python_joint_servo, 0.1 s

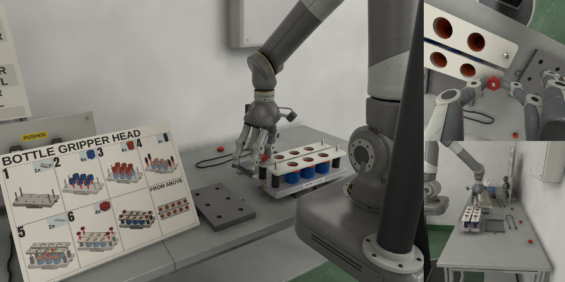R joints 15 1 18 132 -15 56 -116, 422 23 130, 0 0 -100, -26 97 0, 25, tips 0 -27 175, 30 101 174, 0 22 177, -30 99 175. Torso joints 750. Base. Camera -268 625 524, 80 -48 -36, -53 -85 -4
arm.servo_j([0.256, 0.011, 0.322, 2.297, -0.264, 0.969, -2.023])
arm.gripper.move(0.025)
arm.move_thumb(0.000, -0.027, 0.175)
arm.move_index(0.030, 0.101, 0.174)
arm.move_middle(0.000, 0.022, 0.177)
arm.move_ring(-0.030, 0.099, 0.175)
torso.move(0.750)
base.move(0.000, 0.000, 0.000)

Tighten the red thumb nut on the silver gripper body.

arm.servo_j([0.251, 0.007, 0.319, 2.299, -0.265, 0.972, -1.782])
arm.gripper.move(0.011)
arm.move_thumb(0.000, -0.013, 0.171)
arm.move_index(0.030, 0.099, 0.175)
arm.move_middle(0.000, 0.003, 0.170)
arm.move_ring(-0.030, 0.095, 0.176)
